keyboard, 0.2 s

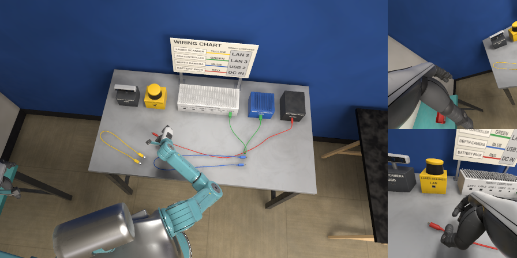R -172 1383 566, -47 84 27, 50 0 87, 13, tips 18 27 106, 18 67 108, 7 43 74. L -610 945 218, 0 100 0, 42 0 -91, 96, tips 15 12 123, 21 -106 124, 4 -106 125. Base. Camera 1434, 1 92 40, 100 -1 0

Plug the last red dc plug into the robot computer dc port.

R> f10
